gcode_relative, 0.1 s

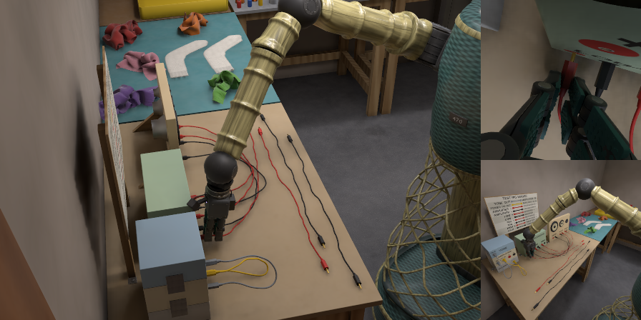R 916 -243 45, 13 -7 -99, -43 -90 1, 13. Base. Camera 1555 804 1193, -47 -66 -59, -80 60 -3

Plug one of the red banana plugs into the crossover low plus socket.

G91 G1 X2.9 Y-1.0 Z0.1 A0.0 B-0.5 C0.0 S0.0
